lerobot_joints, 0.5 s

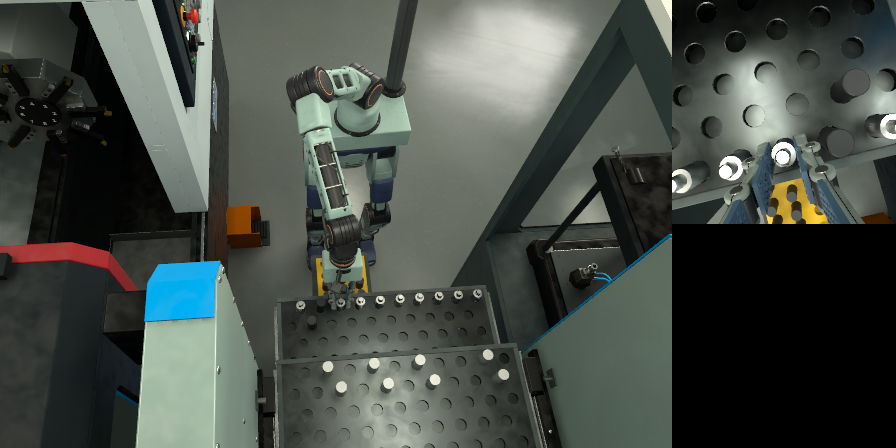R joints 46 45 51 83 -40 54 15, 644 -140 310, 26 -1 -97, -5 -100 0, 24. Torso joints 454. Base. Camera 1144 -276 1723, -46 10 -88, 13 99 4
{"j1.pos": 45.8, "j2.pos": 44.8, "j3.pos": 50.8, "j4.pos": 83.4, "j5.pos": -39.9, "j6.pos": 54.4, "j7.pos": 14.9, "grip.pos": 17, "t1.pos": 453.6, "forward.pos": 0.0, "left.pos": 0.0, "turn_left.pos": 0.0}

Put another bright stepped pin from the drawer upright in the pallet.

{"j1.pos": 45.9, "j2.pos": 44.3, "j3.pos": 51.2, "j4.pos": 83.0, "j5.pos": -39.3, "j6.pos": 55.2, "j7.pos": 14.5, "grip.pos": 10, "t1.pos": 453.7, "forward.pos": -0.2, "left.pos": 0.0, "turn_left.pos": 0.0}
